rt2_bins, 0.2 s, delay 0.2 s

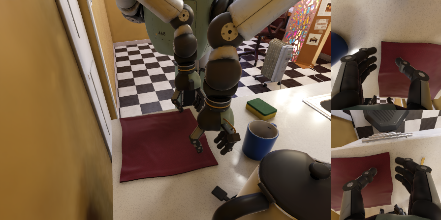R 307 164 949, 1 10 -99, -68 73 7, 42, tips 0 -31 145, 23 29 146, 0 29 146, -23 29 146. L 464 307 958, 1 0 -100, 68 -74 0, 43, tips 0 32 145, 23 -29 147, 0 -29 147, -23 -29 147. Camera 834 397 1372, -67 -43 -61, -52 85 -4

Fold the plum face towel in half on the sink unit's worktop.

0 128 128 127 128 128 128 168 128 128 128 128 128 128 128 128 128 128 128 128 128 128 123 128 128 128 168 128 128 128 128 128 128 128 128 128 128 128 128
